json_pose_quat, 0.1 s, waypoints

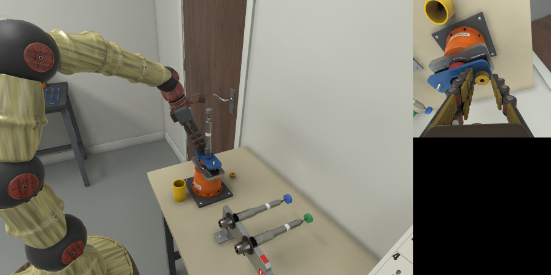R 542 168 1018, 37 -17 -91, 43 90 0, 33. Camera 130 -501 1506, 47 72 -51, 84 -54 2
{"arm": {"position": [0.542, 0.168, 1.018], "rotation": [0.202, 0.217, 0.954, -0.045], "gripper": 0.033}}

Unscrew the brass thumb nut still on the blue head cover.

{"arm": {"position": [0.548, 0.173, 1.017], "rotation": [0.167, 0.577, 0.790, -0.122]}}
